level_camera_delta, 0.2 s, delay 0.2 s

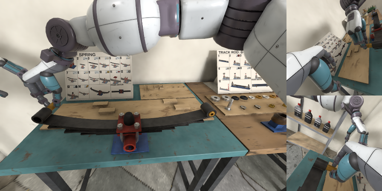R -340 233 336, -6 100 -4, -100 -5 5, 4, tips 21 40 154, 24 73 155, 9 56 79. L -529 205 405, 19 97 18, -69 26 -68, 57, tips 21 -19 153, 30 -97 155, 6 -96 155. Base. Head -4 31. Camera 391, 0 52 86, 100 0 0

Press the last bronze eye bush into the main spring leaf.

R500499497500500500496t503517495i502484495m500500500 L500500500500500500499t500500500i500500500m500500500 B500500500
